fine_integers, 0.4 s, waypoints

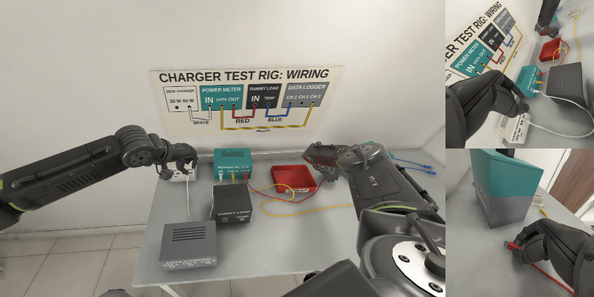R 410 -686 16, 23 -34 -91, -83 -56 0, 3, tips 13 34 102, 20 50 104, 4 49 104, -8 34 49, -18 33 45. L 493 -77 253, 4 -9 -100, -45 89 -10, 6, tips 13 -26 105, 13 -52 105, 5 -37 62, -8 -34 55, -18 -33 50. Base. Head -23 43. Camera 131 -35 666, 67 -28 -68, -39 -92 0
40997,-68581,1588,25586,-13579,5478,308,1321,3400,10230,1980,5029,10414,436,4906,10421,-785,3376,4916,-1759,3308,4451,49273,-7746,25287,-7248,30326,-1516,623,1261,-2580,10467,1327,-5248,10535,531,-3678,6230,-849,-3354,5528,-1803,-3270,5030,0,0,0,-4007,7495

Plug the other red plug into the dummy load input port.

40938,-68395,3200,25588,-13579,5478,0,1429,4713,9689,1880,4229,10213,423,4145,10088,-885,3476,4816,-1759,3407,4351,49283,-7750,25281,-7248,30327,-1516,604,1309,-2662,10464,1321,-5275,10536,550,-3672,6235,-851,-3357,5535,-1778,-3270,5038,0,0,1,-3995,7511
